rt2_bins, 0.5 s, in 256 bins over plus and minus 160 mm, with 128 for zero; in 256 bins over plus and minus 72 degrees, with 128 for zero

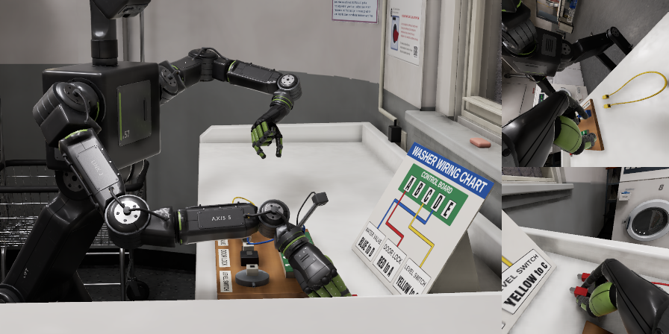R 699 -222 871, 56 32 -77, 49 -87 0, 2, tips 16 33 124, 16 57 125, 7 44 66, -10 41 58, -21 41 52. L 320 372 1023, 40 -41 -82, 72 69 0, 17, tips 15 -24 125, 15 -70 126, 7 -43 74, -10 -40 66, -22 -39 59. Base. Camera 1052 -1691 1478, -35 91 -22, 93 36 0

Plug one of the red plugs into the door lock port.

0 124 129 164 128 128 128 255 126 114 137 125 141 138 128 129 126 128 130 127 128 128 127 128 128 128 128 128 128 209 128 128 128 128 128 128 128 128 128 128 128 128 128 128 128 128 128 128
